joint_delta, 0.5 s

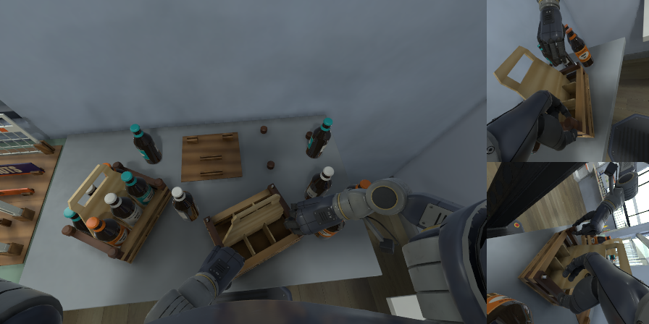R joints 96 70 -135 119 88 -40 -106, 267 -179 147, 40 11 -91, -36 93 -5, 30, tips 15 24 125, 24 69 125, 6 69 125, -10 40 66, -22 39 60. L joints -20 -50 -26 122 -21 -37 1, 159 15 113, 3 -2 -100, -74 67 -4, 12, tips 15 -28 124, 16 -65 125, 6 -45 62, -10 -43 56, -22 -42 50. Torso joints 748. Base. Head -6 60. Camera 96 -8 773, 50 -5 -87, -10 -99 0

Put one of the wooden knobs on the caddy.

R500500500500500500500501t500500500i500499500m500500500r500500499l500500500 L501501499500500499500507t500505500i500495500m500501505r500502505l501501504 B500500500 E500500
